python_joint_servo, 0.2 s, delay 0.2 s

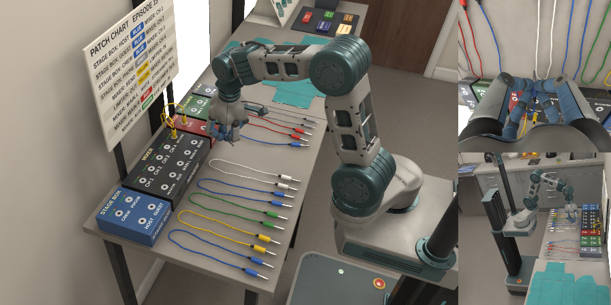R joints -58 73 16 102 12 54 -71, 528 -8 977, 8 -15 -99, 70 71 -5, 15, tips 0 -15 154, 11 0 153, 0 19 156, -19 0 156. Torso joints 586. Base. Camera 215 845 1758, 24 -69 -68, -94 -35 2
arm.servo_j([-1.021, 1.282, 0.288, 1.780, 0.206, 0.946, -1.236])
arm.gripper.move(0.015)
arm.move_thumb(0.000, -0.015, 0.154)
arm.move_index(0.011, 0.000, 0.153)
arm.move_middle(0.000, 0.019, 0.156)
arm.move_ring(-0.019, 0.000, 0.156)
torso.move(0.586)
base.move(0.000, 0.000, 0.000)

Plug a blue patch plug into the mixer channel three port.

arm.servo_j([-1.070, 1.332, 0.265, 1.840, 0.006, 0.705, -1.061])
arm.gripper.move(0.000)
arm.move_middle(0.000, 0.012, 0.153)
arm.move_ring(-0.012, 0.000, 0.153)
